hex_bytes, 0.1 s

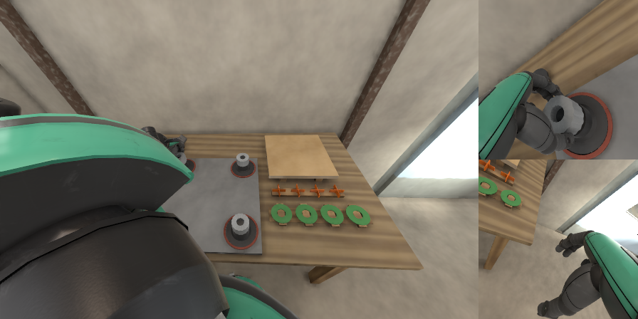R 503 372 -58, 0 100 1, 35 -1 94, 84, tips 15 -3 124, 24 96 125, 6 96 125, -10 40 66, -22 39 59. L -311 515 549, 0 100 0, 4 0 -100, 52, tips 14 -12 124, 24 -80 126, 6 -80 125, -10 -43 56, -22 -41 51. Base. Head 45 42. Camera 588, -3 70 71, 100 5 0

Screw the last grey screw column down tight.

8008008008008008001E38008008008008008008008008008008008008008008008008008008008008006E97FD8157FF8017F38007FF7F3800800800800800800800800800800800800
